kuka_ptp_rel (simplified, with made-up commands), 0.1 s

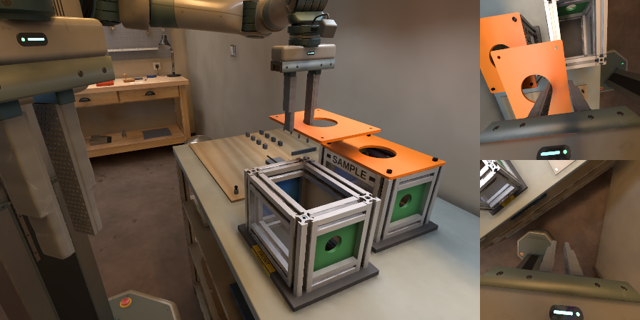R joints 75 57 -69 130 -91 102 -109, 467 -280 273, 0 0 -100, 0 -100 0, 20. L joints 81 39 -81 104 -96 95 15, 601 202 237, -1 0 -100, -75 -66 1, 41. Torso joints 865. Base. Camera 671 -416 422, -30 86 -41, 95 32 -3

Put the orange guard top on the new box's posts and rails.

L: PTP_REL {A1 -0.07, A2 -2.91, A3 -0.21, A4 -1.14, A5 -0.38, A6 0.06, A7 1.74}
L: GRIP(28.1)
